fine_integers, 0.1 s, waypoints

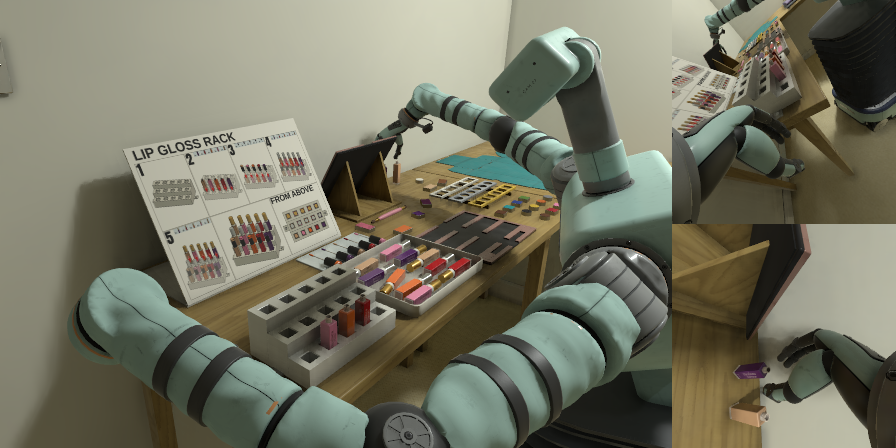R 669 -620 102, 12 -26 -96, 90 43 0, 35, tips 13 15 104, 18 63 105, 4 63 105. L 543 401 36, -14 0 -99, 0 100 0, 35, tips 13 -16 105, 18 -63 106, 3 -63 106. Base. Camera 225 791 466, 37 -85 -37, -92 -40 0
66948,-61981,10156,15446,24346,-2287,3549,1277,1509,10431,1777,6314,10519,360,6324,10512,54300,40144,3583,-10,-30053,-47,3488,1259,-1569,10460,1786,-6303,10550,329,-6331,10558,0,0,0

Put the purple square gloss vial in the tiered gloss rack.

67634,-61691,9255,15822,24231,-2347,3470,1277,1609,10431,1756,6279,10518,360,6344,10518,54307,40187,3538,-10,-30047,-39,3519,1272,-1545,10462,1781,-6326,10547,332,-6392,10554,-1,0,0
